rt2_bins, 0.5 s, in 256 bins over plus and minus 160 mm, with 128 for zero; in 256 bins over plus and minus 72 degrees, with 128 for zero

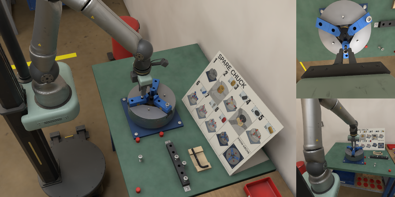R 402 -181 173, 0 0 -100, 0 -100 0, 15. Base. Camera 155 -968 1140, 21 59 -78, 95 -31 1

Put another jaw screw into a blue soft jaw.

0 128 129 119 128 128 128 254 128 128 128
